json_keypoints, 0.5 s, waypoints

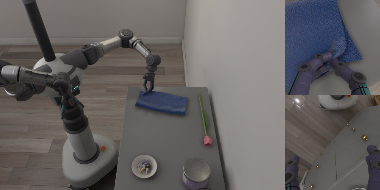R 268 -74 181, 0 0 -100, 0 100 0, 83, tips 0 -50 96, 8 49 97, -8 49 97. L 283 347 22, 20 -49 -85, -97 -20 -11, 0, tips 0 1 96, 8 -6 98, -8 -7 95. Camera 1026 -302 1009, -54 44 -72, 67 74 -4
{"right": {"points": [267.8, -74.4, 300.8, 268.0, -126.0, 180.8, 267.8, -22.8, 180.8], "thumb": [0.0, -49.8, 96.1], "index": [7.6, 49.0, 96.9], "middle": [-7.6, 49.0, 96.9]}, "left": {"points": [258.8, 405.7, 123.7, 273.2, 345.3, 20.5, 292.6, 349.4, 22.7], "thumb": [0.0, 1.5, 96.3], "index": [7.6, -6.0, 97.9], "middle": [-7.6, -7.3, 95.1]}}

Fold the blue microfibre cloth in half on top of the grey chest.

{"right": {"points": [267.9, -74.5, 300.7, 268.1, -126.0, 180.7, 267.9, -22.8, 180.7]}, "left": {"points": [274.4, 383.4, 155.7, 288.8, 323.0, 52.6, 308.2, 327.1, 54.8], "thumb": [0.0, -28.0, 66.6], "index": [7.6, 22.9, 77.9], "middle": [-7.6, 13.4, 82.9]}}
